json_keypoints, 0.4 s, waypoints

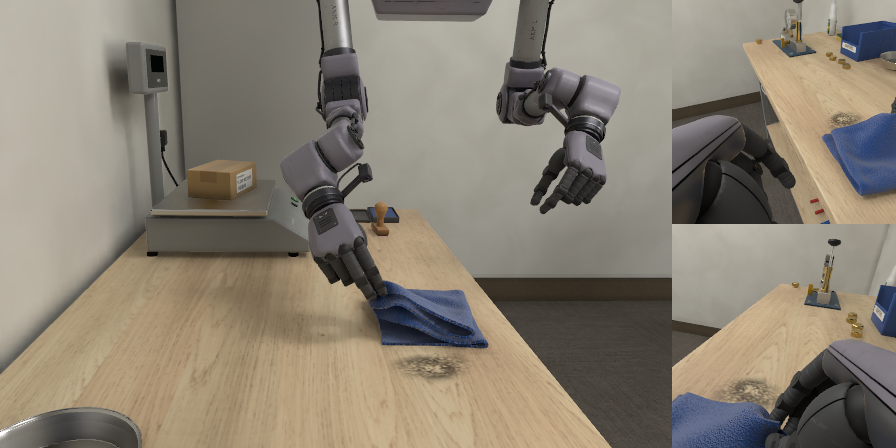R 550 -88 70, 7 51 -86, 99 5 11, 3, tips 16 39 123, 21 58 125, 5 55 124, -12 43 56, -28 40 51. L 362 190 163, 1 -50 -87, -99 -13 6, 24, tips 15 -19 124, 23 -74 126, 5 -43 75, -11 -40 66, -27 -38 60. Base. Camera 1278 -88 367, -96 -8 -27, -9 100 2
{"right": {"points": [541.9, -149.7, 172.4, 538.4, -89.1, 68.3, 561.2, -87.9, 70.7], "thumb": [15.7, 38.9, 122.8], "index": [21.5, 58.5, 125.0], "middle": [5.0, 55.2, 123.8], "ring": [-11.8, 43.4, 55.5], "little": [-27.7, 40.1, 50.7]}, "left": {"points": [360.3, 249.7, 266.9, 339.6, 187.2, 164.2, 383.4, 192.9, 161.4], "thumb": [14.9, -19.2, 124.3], "index": [22.9, -73.8, 125.9], "middle": [5.0, -43.1, 74.5], "ring": [-11.3, -40.1, 66.2], "little": [-27.1, -37.8, 59.9]}, "base": [0.0, 0.0, 0.000]}

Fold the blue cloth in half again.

{"right": {"points": [534.8, -151.6, 184.0, 530.0, -90.4, 80.4, 549.7, -88.4, 82.6], "thumb": [16.5, 48.1, 120.1], "index": [20.5, 51.5, 123.0], "middle": [5.0, 52.2, 122.8], "ring": [-11.6, 43.5, 55.6], "little": [-27.5, 40.0, 50.7]}, "left": {"points": [359.4, 250.0, 267.2, 338.8, 187.4, 164.5, 382.5, 192.8, 161.9], "thumb": [15.0, -19.4, 124.3], "index": [22.5, -73.4, 125.9], "middle": [5.0, -43.1, 74.6], "ring": [-11.5, -40.0, 65.8], "little": [-27.2, -37.8, 60.0]}, "base": [0.1, 0.2, 0.000]}
